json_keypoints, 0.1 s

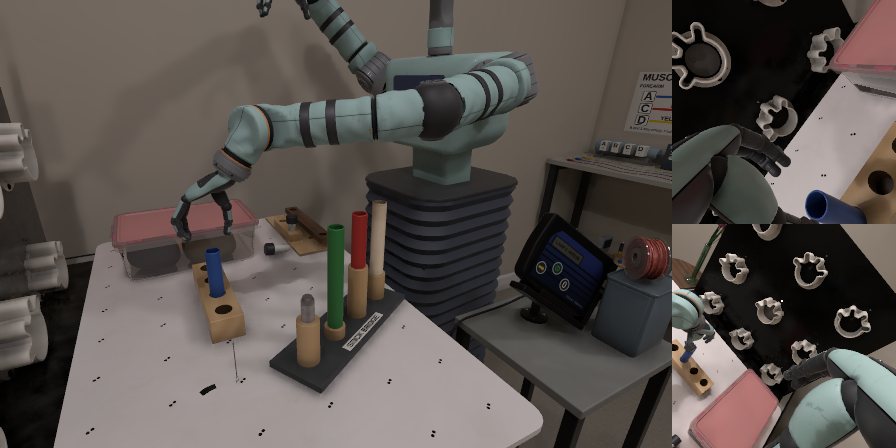R 428 -69 557, 0 0 -100, 100 0 0, 81, tips 13 -10 103, 18 89 104, 3 89 105. L 684 119 173, 0 0 -100, -97 26 0, 53, tips 12 -6 104, 18 -72 106, 3 -72 105. Base. Camera 814 761 429, -49 -79 -36, -85 52 1
{"right": {"points": [428.7, -69.6, 676.7, 378.0, -69.4, 556.9, 478.6, -69.4, 556.6], "thumb": [12.6, -10.3, 103.3], "index": [17.8, 89.0, 104.3], "middle": [3.4, 89.5, 105.3]}, "left": {"points": [684.7, 119.4, 292.6, 648.8, 128.8, 172.8, 719.7, 109.7, 172.5], "thumb": [12.4, -6.3, 104.4], "index": [17.7, -72.4, 105.6], "middle": [3.0, -72.2, 104.8]}, "base": [0.0, 0.0, 0.000]}

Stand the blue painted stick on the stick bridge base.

{"right": {"points": [428.2, -68.6, 677.0, 377.5, -68.4, 557.1, 478.1, -68.3, 556.8]}, "left": {"points": [683.7, 120.5, 287.9, 648.6, 129.9, 167.7, 719.7, 110.8, 168.0], "thumb": [12.4, -6.1, 104.4], "index": [17.7, -72.6, 105.6], "middle": [3.0, -72.4, 104.9]}}
